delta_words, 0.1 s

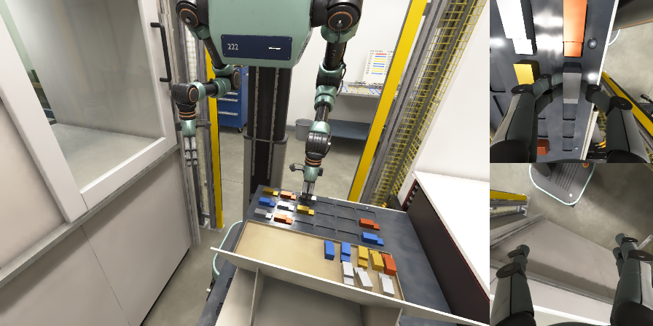R -204 427 794, 0 100 0, 22 0 -98, 126, tips 0 -75 146, 12 74 147, -12 74 147. L 262 577 730, 0 100 0, 30 0 95, 20, tips 0 19 145, 12 -18 147, -12 -18 146. Base. Camera 620, 1 51 86, 100 -2 0

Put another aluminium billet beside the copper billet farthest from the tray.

R right 0t500500500i500500500m500500500 L left 2 down 2 away 1 tipaway 0 close 15t500482493i500514495m500514495 B500500500
